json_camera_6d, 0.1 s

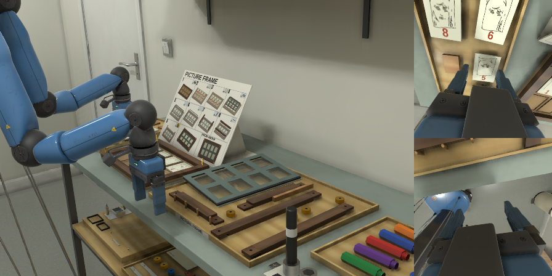R -142 159 1228, 6 95 32, 56 23 -80, 94. L -326 -27 1981, 5 95 32, 61 22 -76, 64. Base. Camera 1470, -5 -95 -31
{"right": {"position": [-0.142, 0.159, 1.228], "rotation": [0.828, -0.221, 0.516, 0.558, 0.233, -0.796], "gripper": 0.094}, "left": {"position": [-0.326, -0.027, 1.981], "rotation": [0.788, -0.231, 0.570, 0.613, 0.220, -0.759], "gripper": 0.064}, "base": [0.000, 0.000, 0.000]}

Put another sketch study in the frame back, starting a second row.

{"right": {"position": [-0.142, 0.159, 1.228], "rotation": [0.828, -0.221, 0.516, 0.558, 0.233, -0.796], "gripper": 0.094}, "left": {"position": [-0.324, -0.022, 1.984], "rotation": [0.784, -0.233, 0.575, 0.618, 0.219, -0.755], "gripper": 0.064}, "base": [0.000, 0.000, 0.000]}
